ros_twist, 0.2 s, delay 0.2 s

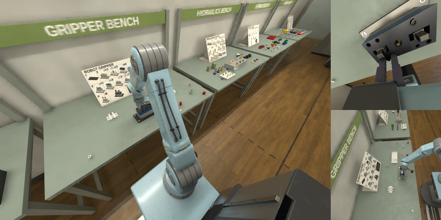R 529 -66 96, 0 0 -100, -28 -96 0, 11. Base. Camera 2 135 665, 54 -42 -73, -62 -78 0

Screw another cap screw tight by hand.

twist: {linear: {x: -0.007, y: -0.006, z: 0.000}, angular: {x: 0.03, y: -0.02, z: 2.23}}
gripper: {position: 0.011}
cmd_vel: {linear: {x: 0.000, y: 0.000}, angular: {z: 0.00}}
